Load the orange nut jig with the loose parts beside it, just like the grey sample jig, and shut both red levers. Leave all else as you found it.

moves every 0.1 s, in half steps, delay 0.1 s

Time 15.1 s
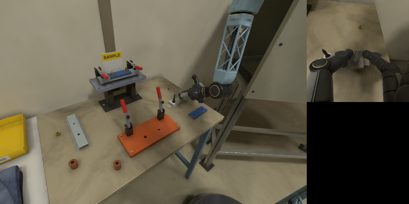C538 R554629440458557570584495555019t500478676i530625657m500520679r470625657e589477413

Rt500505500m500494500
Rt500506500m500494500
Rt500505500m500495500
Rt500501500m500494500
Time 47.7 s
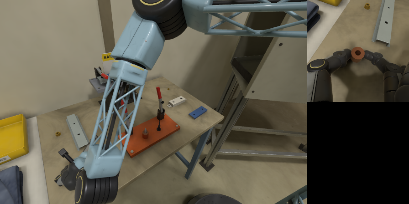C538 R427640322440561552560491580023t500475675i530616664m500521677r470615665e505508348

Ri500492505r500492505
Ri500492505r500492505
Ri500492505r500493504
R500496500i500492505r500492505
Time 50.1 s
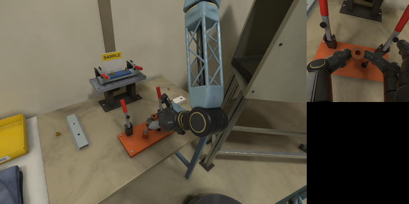C538 R508613365451561562573490567023t500475675i530595676m500521677r470597676e537477388

R533518529
R514520513
R504514503500500500500
hold
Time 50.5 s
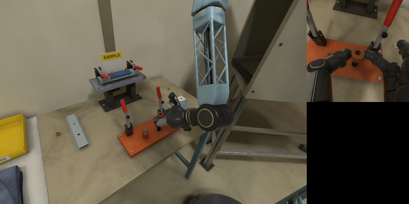C538 R514616370450561561573491568023t500475675i530595676m500521677r470597676e544479393

hold
hold
hold
R500510500
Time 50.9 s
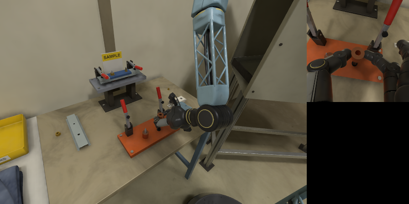C538 R514616370450561561573491568023t500475675i530595676m500521677r470597676e544479394

R502520502
R502530502
R500534500
R502542498
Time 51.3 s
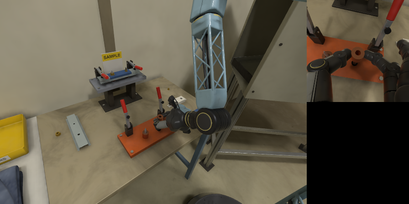C538 R514621371450561561573491568023t500475675i530595676m500521677r470597676e544483394

R502548500
R502550500
R500546498
R500534498
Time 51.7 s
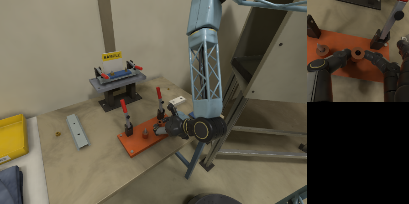C538 R514630371450561562573491568023t500475675i530595676m500521677r470597676e543492394

R500524498
R500512500
hold
R500502500498498500500
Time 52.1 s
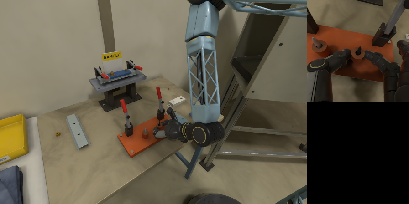C538 R514634371450561562573491568023t500475675i530595676m500521677r470598675e542498393

hold
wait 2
Rt500506498m500491497
R502500498t500499500m500499500
R502498498m500501500
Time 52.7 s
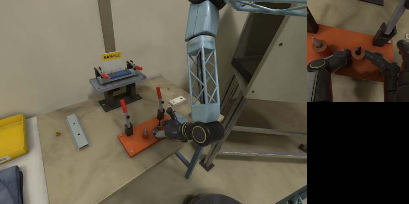C538 R514634371450561561572491568023t500475675i530595676m500521677r470598675e542497393

R502496498t500499500
R505488495m500501500
R508476489t500499500
R511460486t500495500i500502499m500505500r500502499
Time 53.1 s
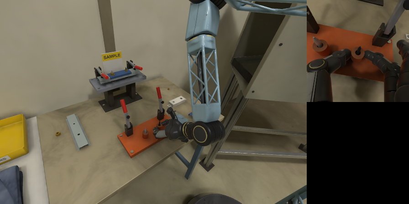C538 R514634370450561561572491569027t500473675i530595676m500523677r470598675e542496394

R511448486t500492500i500515492m500509500r500514492
R508446489t500494500i500517491r500517490
R505450495i500516490m500505501r500516490
R502462498i500515489r500512491
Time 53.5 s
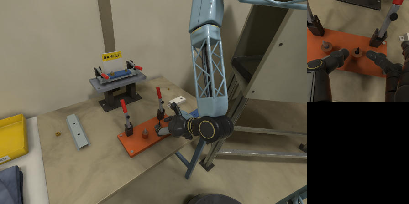C538 R517624367450561561572491569040t500467675i530607670m500531677r470609669e543489394

R500474500i500513490r500508493
R500488500r500505496
Ri500505496r500505496
Rr500504497
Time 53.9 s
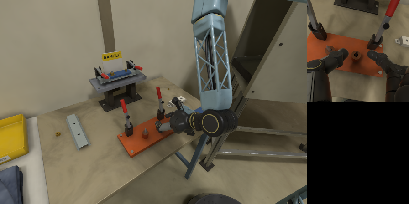C538 R517618367450562561572491569043t500466675i530622659m500533678r470618663e544484394

Rr500505496
Rr500503497
Rt500496502i500499501m500503501r500501499
Rt500483505i500491507m500517504r500492506
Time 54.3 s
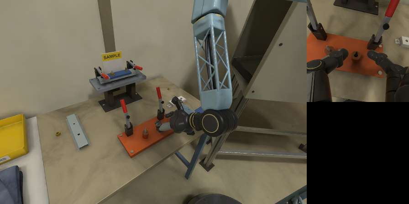C538 R517618367450561561572491569043t500466675i530624657m500533678r470623659e544484394

Rt500462506i500479515m500531504r500480514
Rt500450500i500472517m500547500r500474517
Rt500460497i500475514m500542496r500475514
hold
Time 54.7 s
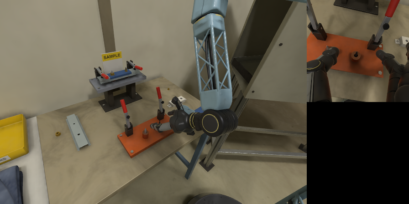C538 R517618367450561561572491569105t500434682i530606671m500563683r470606670e544484394

Rt500485495r500492503
Rm500504499
Rt500495498
R493498496500502498500t500502499i500496500m500497500r500497500
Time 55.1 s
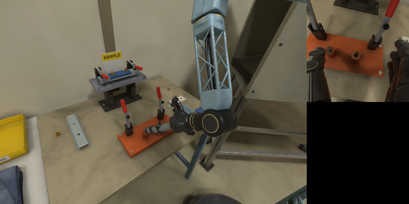C538 R517618367450561561572491569152t500409677i530591678m500590678r470590678e544484394

R480494488499504496500t500507500i500493500m500492500r500493500
R458488475497508493500t500510500i500490500m500490500r500491500
R436482462496512489500t500510500i500490500m500490500r500490500
R414476450493514484500t500509500i500490500m500490500r500490500
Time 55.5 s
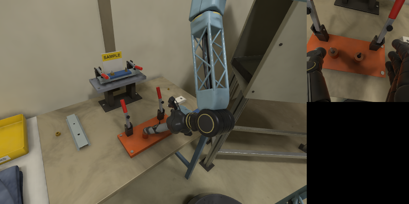C538 R513617365453563562574490567145t500414676i530583678m500583679r470583678e542482392

R397472442492516480500t500508500i500490500m500489500r500489500
R388470438490518480500t500507499i500490499m500490499r500489499
R386472440488520479500t500506499i500489499m500490499r500489499
R383476445486520481500t500506500i500489500m500490500r500489500e462476456
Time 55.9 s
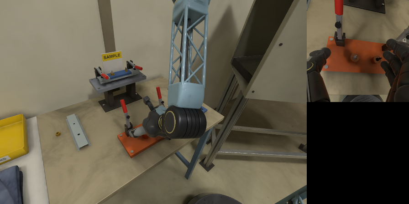C538 R494613354468571563579484559121t500425677i530570678m500569678r470570678e531474382

R379482453483518482500t500507500i500489500m500489500r500489500e468492465
R376490467479514483500t500509499i500489500m500489500r500489500e478502477
R373498482475510485500t500510500i500489500m500488500r500489500e484514487
R375512501472508486500t500510500i500489500m500489500r500489500e493534503
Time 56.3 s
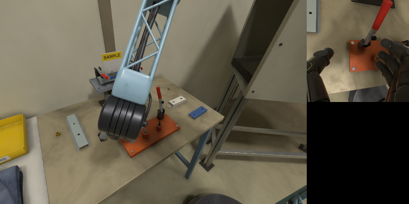C538 R470609344485580558584479551101t500432676i530557678m500557678r470556678e524472373

R378522520467504489500t500510500i500488500m500488500r500488500
R381532535467500493500t500510500i500495500m500495500r500495500
R384538546464498495500t500510500i500495500m500495500r500495500
R394542550466496495500t500510500
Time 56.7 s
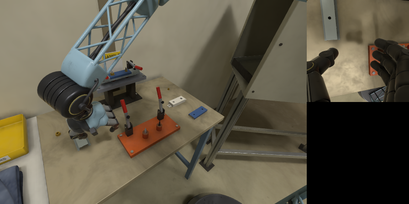C538 R445613346495591541584482551078t500443676i530544678m500544678r470544678e522480374

R402544551468494496500t500510500e502592511
R412544549470494496500t500503500i500497500m500497500r500497500
R423544546474494497500i500499500m500499500r500499500
R430542541478494498500t500502500
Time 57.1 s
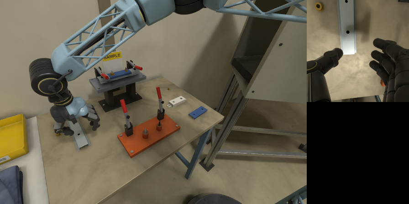C538 R425621354499598519582490557065t500453676i530542678m500542678r470541678e521498374

R440544535480494496500t500504500i500499500m500499500r500499500
R450544533484496497500t500510499i500496500m500496500r500496500
R467540524490496500500t500502500i500501500m500501500r500501500
R487534514496498501500
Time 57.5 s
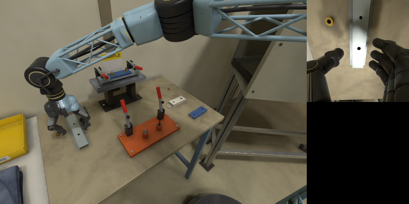C538 R412629361503600504580495560061t500456676i530540678m500540678r470540678e516515366

R499522506t500498500i500502500
hold
R502504502
hold
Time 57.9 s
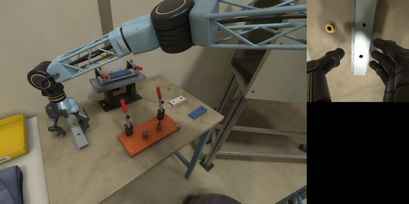C538 R410633363502600502579497561062t500457676i530541678m500541678r470541678e515520362

hold
R509506504t500502500i500498500m500498500r500498500
R519512506t500505500i500495500m500495500r500495500
R519520506t500502500i500499500m500499500r500499500
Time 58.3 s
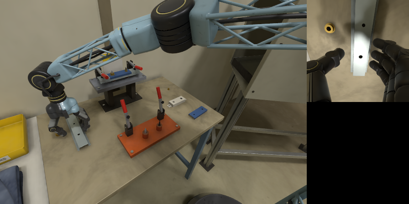C538 R410634363502600502579497561061t500457676i530541678m500541678r470541678e515520363

R511524504t500506499i500497500m500497500r500497500
R504526501t500502500m500498500r500498500
R500524500t500504500
R500516500t500500501r500499500
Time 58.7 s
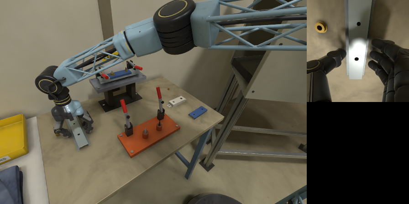C538 R413639364502600502579497561053t500461675i530538678m500538678r470538678e517522364

R500512500r500499500
R502512500
R502512500500502498500
Rt500498500
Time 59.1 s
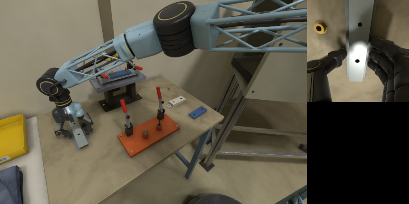C538 R412640364501600502579498561051t500463676i530537678m500537678r470537678e517523364

Rt500497501
hold
R502510502t500502501i500497500m500496500r500497500
R502506500t500506501i500493500m500493500r500493500
Rt500509500i500490500m500490500r500490500
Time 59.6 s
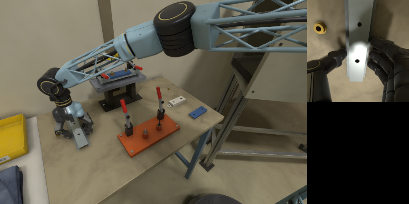C538 R412640364501600501579499561050t500463675i530536678m500536678r470536678e517523364

Rt500502500i500499500m500499500r500499500
R504506503t500509498i500497499m500496499r500497499
Rt500516495i500493498m500493498r500493498
Rt500521494i500490498m500489498r500490498
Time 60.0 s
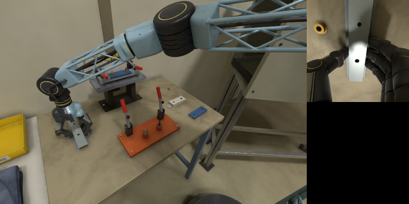C538 R412640364501600501579498561040t500467676i530531678m500530678r470530678e517523364

Rm500490498
Ri500490498r500491498
Rm500490497
Ri500490497m500489497
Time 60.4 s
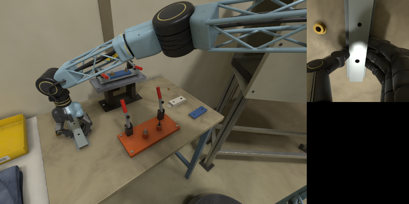C538 R412640364502600502579497561036t500470675i530529678m500529678r470529678e516523363

hold
hold
R504488501
R506470499500502500500
R518446493505510503500
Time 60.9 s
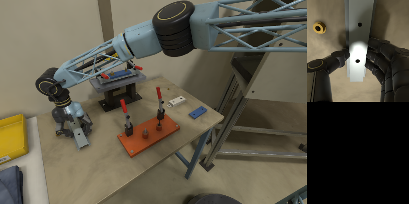C538 R413639364502600502580497561035t500471675i530529678m500529678r470528678e516523364

R533428486509520506500
R549420481513528507500
R559416479515532507500
R566416475517536506500
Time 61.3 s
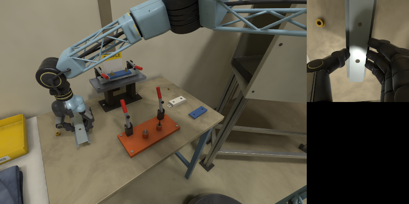C538 R420626361499600509588497548035t500471675i530529678m500529678r470528678e522509374

R573412470517540506500
R578410469520546504500e525398517
R584408468520550502500e519400506
R592410470520554500500
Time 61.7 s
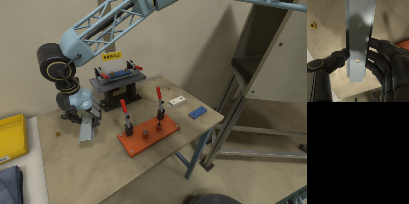C538 R435609356499598522598497520035t500471675i530529678m500528678r470528678e528487380

R600416471518556500500
R608426473515560499500
R616448481507566497500
R624474493498570498500e552464533
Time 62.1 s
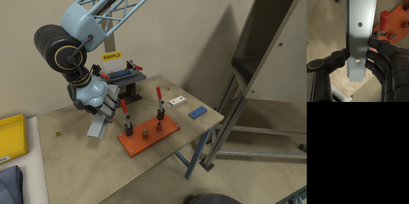C538 R456593350508595531598498481035t500471675i530529678m500529678r470528678e532468381

R625510507489568502500e574492558
R623538519482564509500e597510577
R614562529477556512500e608530583
R605576536476548516500
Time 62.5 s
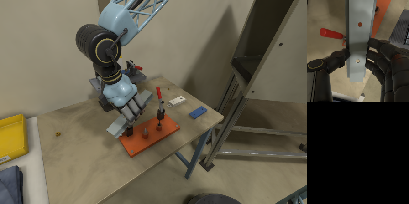C538 R481597352515597517580499439035t500471675i530529678m500529678r470528678e546463391

R587582542476538518500
R572582545480530516500
R551574539485520513500
R533566527490512508500e557554532
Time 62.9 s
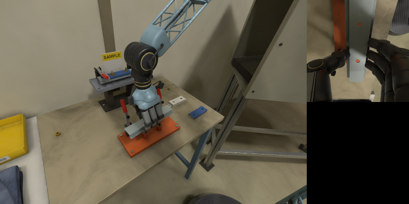C538 R497613360506600500562497422035t500471675i530529678m500528678r470528678e569472406

R514548513495504505500
R505534505
R500516500
hold
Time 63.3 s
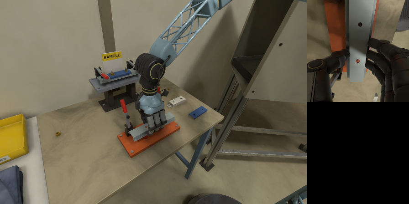C538 R500623363502600496560496420035t500471675i530529678m500528678r470528678e576481410

hold
hold
R498498498500500498500
R493498496501500496500
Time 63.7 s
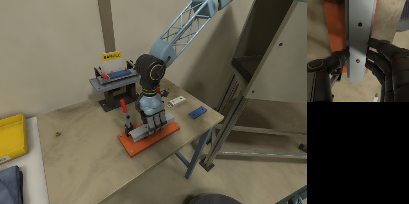C538 R500623363502600496560496420035t500471675i530529678m500528678r470528678e576481410

R493502496
R495506497
R500510500
R500510500
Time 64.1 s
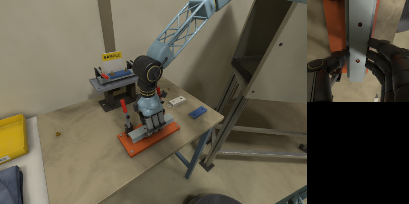C538 R499624362504600497560495420035t500471675i530529678m500528678r470528678e574482409

R500510500
R500510498
R500510498
R500508500
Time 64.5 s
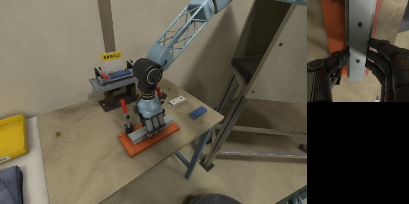C538 R499627362504600497560495420035t500471675i530529678m500528678r470528678e573484409

R500508500
R500510500
R500510500
R498510500
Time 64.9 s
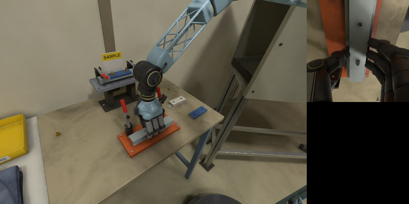C538 R499629362504600497560495420035t500471675i530529678m500528678r470528678e572486409

R500510500
R500510498t500516495r500490497
R500508500
R500498500
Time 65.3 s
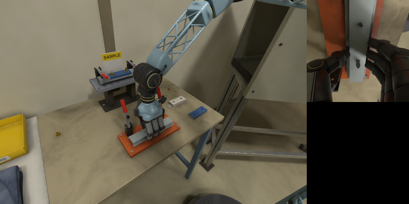C538 R499631362504600497560495420035t500471675i530529678m500528678r470528677e572487409

hold
hold
R500498498
hold
hold
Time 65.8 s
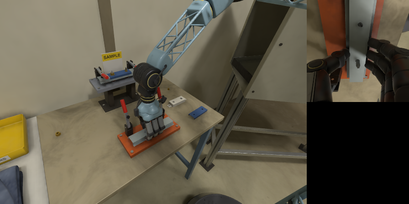C538 R499631362504600497560495420035t500470675i530529678m500528678r470528677e572487409

Rt500509498i500495499m500494499r500495499
R498496498t500501500i500499500m500499500r500499500
R498494498t500499500i500501500m500501500r500501500
R498492500
R500486500t500500499i500501500m500501500r500501500
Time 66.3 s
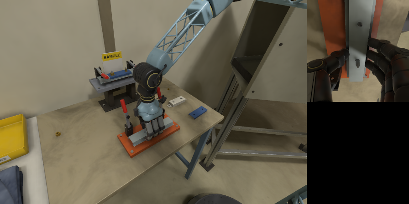C538 R499630362504600497560495420038t500468676i530530678m500529678r470529678e572487409

R502478500t500500499i500501500m500501500r500501500
R502468500t500496500i500505500m500504500r500504500
R500462500t500492500i500507500m500507500r500507500
R500466500t500493501m500507500
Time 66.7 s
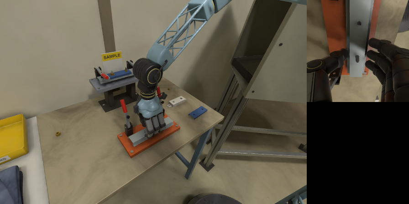C538 R499625362504600497560495420042t500467675i530533678m500532678r470532678e572483409

R500478500r500504500
R500490502r500502500
Ri500501500
Rt500499500
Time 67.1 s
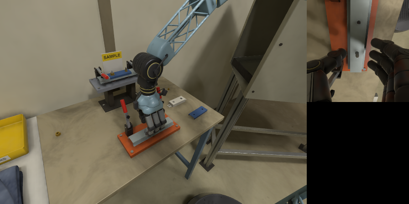C538 R499621362504600497560495420053t500461676i530537678m500538678r470537678e573479409

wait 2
Rt500497501i500505501m500503501r500505501
Rt500484504i500520502m500515503r500523503
Rt500465505i500555498m500534504r500555498
Rt500453500i500571485m500544500r500571485
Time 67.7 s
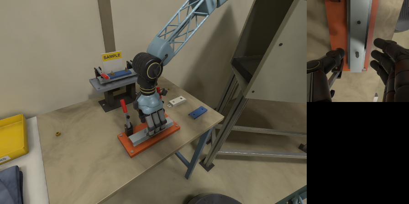C538 R499621362504600497560495420070t500453678i530550680m500547681r470551681e573479409

Rt500464497i500562477m500537496r500561477
Ri500528486r500529485
Rt500487495i500513491r500514490
Rt500492497i500507495m500503499r500508494
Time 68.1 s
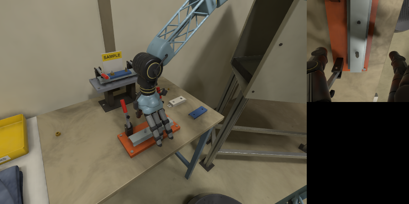C538 R499621362504600497560495420152t500413678i530617663m500589679r470617663e573479409

Rt500495499i500507494
Rt500498500e495492497
Re477466485
Re459446473
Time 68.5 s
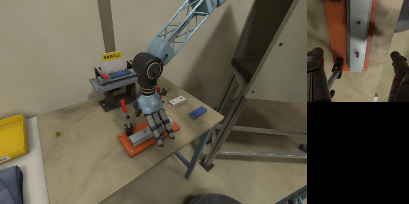C538 R499621362504600497560495420152t500407676i530624657m500590678r470625657e573479409

Re453440468
Re454442466
Re454446464
Re457448463
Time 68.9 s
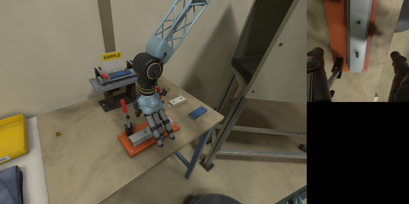C538 R499621362504600497560495420152t500407676i530624657m500590678r470625657e565468403

Re455452460
Re455456458
R500498500e457458459
Re459462459
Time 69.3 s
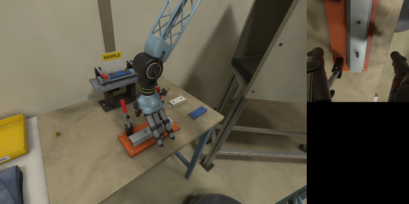C538 R499621362504600497560495420152t500407676i530624657m500590678r470625657e555458395

Re458466457
Re465472462
hold
hold
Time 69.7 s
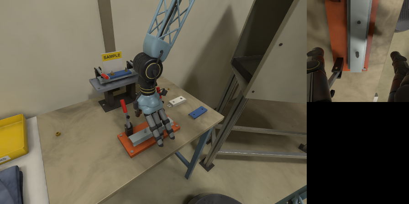C538 R499621362504600497560495420152t500407676i530624657m500590678r470625657e547451387

hold
hold
hold
R516498501502498500500t500503500m500497500
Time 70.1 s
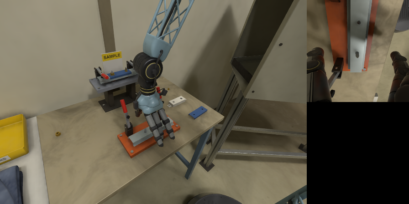C538 R499621362504600497560495420152t500407676i530624657m500590678r470625657e547451386

R536496503504496503500t500507500m500494500
R565494503505494503500t500509500m500491500
R582492507507492506500t500510499m500490500
R586494509507492506500t500509499m500490500e484450458
